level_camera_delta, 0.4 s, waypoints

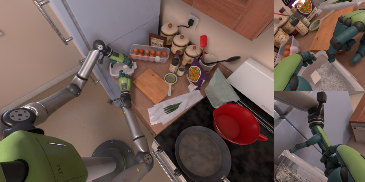R -157 763 506, -6 50 86, -3 -86 50, 41, tips 15 8 117, 15 86 118, 6 44 74, -10 40 66, -22 39 60. L -170 757 582, 1 100 1, -100 1 6, 96, tips 15 24 116, 21 -118 116, 4 -118 118, -12 -119 114, -28 -115 95. Camera 830, -7 89 45, 100 8 0

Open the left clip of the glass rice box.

R494502534498500500501t500500500i500500500m500500499r500500500l501500500 L501507500499500500500t499499500i500499499m499494499r500500500l500499499
